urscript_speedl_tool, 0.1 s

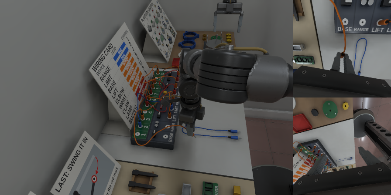R 351 495 1102, -10 91 -41, 97 0 -23, 100. L 112 647 596, 5 100 -2, 42 0 91, 12. Base. Camera 739, -5 63 78, 100 8 0

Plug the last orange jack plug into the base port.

speedl(in_tool([0.000, 0.000, 0.000, 0.00, 0.00, 0.00]), a=5) # right
rq_move(23) # right
speedl(in_tool([0.062, 0.025, -0.043, 0.07, 0.73, -0.16]), a=5) # left
rq_move(255) # left
set_base([0.000, 0.000, 0.00])
